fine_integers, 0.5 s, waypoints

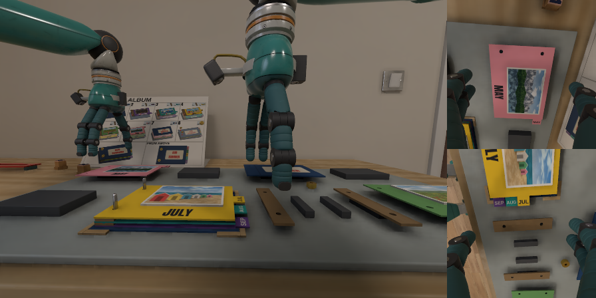R 404 -51 82, 0 0 -100, 100 -2 0, 122, tips 0 -71 146, 12 69 146, -12 68 146. L 584 294 85, 0 1 -100, 100 1 0, 126, tips 0 73 145, 12 -71 147, -12 -71 147. Base. Head 1 6. Camera 187 2 118, 99 2 -10, 2 -100 0
40408,-5115,8190,-22383,-22034,-80,12209,0,-7050,14588,1152,6889,14635,-1151,6848,14638,58423,29398,8479,-22047,-22288,-46,12610,0,7264,14546,1152,-7115,14675,-1152,-7051,14706,0,0,0,207,1009

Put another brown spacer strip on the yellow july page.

40538,-5410,2759,-21213,-23376,-210,12177,0,-7040,14594,1152,6900,14626,-1152,6859,14629,58411,29424,8356,-22038,-22276,-34,12599,0,7254,14552,1151,-7066,14678,-1151,-7086,14713,4,-20,-1,227,1009
